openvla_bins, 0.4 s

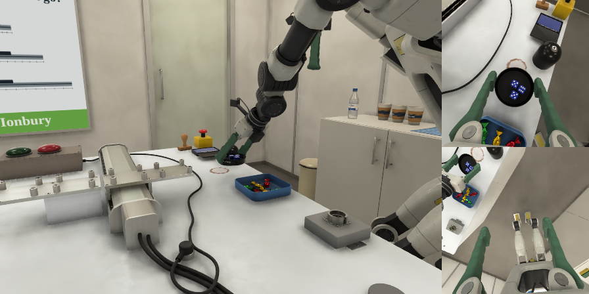R 322 -279 1002, 1 97 24, 35 -22 91, 124. L 36 26 975, -42 63 66, 76 -16 64, 88. Camera 330, -1 -97 -24

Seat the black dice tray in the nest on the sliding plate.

128 128 128 128 128 128 255 93 95 93 128 81 116 158
